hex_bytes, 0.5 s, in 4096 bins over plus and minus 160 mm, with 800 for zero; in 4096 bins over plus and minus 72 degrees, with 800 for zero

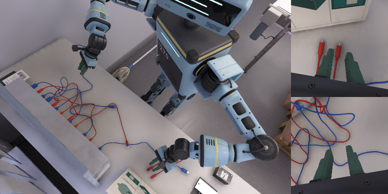R -231 857 633, -46 86 -24, -46 0 89, 27. L 187 954 153, -45 87 -22, -46 -1 89, 24. Base. Camera 1008, 13 86 50, 99 -15 0

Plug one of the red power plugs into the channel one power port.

800800800800800800C1977F7F499D8108087DACDC800800800
